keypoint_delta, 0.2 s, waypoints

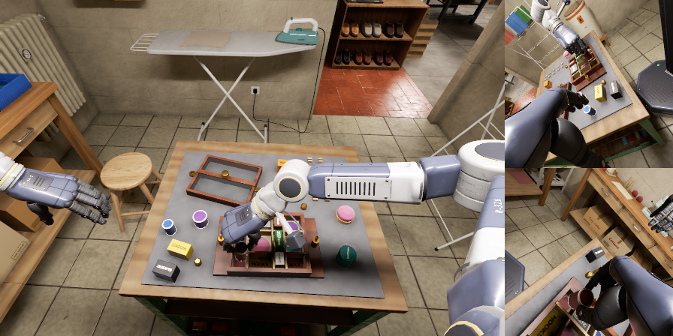R -26 569 255, 1 100 0, -97 1 -24, 15, tips 15 26 124, 15 66 125, 7 45 63, -10 42 56, -22 42 50. L -396 486 283, 0 100 0, -100 0 -6, 96, tips 15 12 123, 21 -106 124, 4 -106 125, -13 -107 122, -28 -104 102. Base. Camera 697, 0 74 67, 100 0 0

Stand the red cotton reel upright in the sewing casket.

R493520502485500497511500503t501514496i502488497m500500500r500499502l501499501 L501500500500499499499499501 B501500500
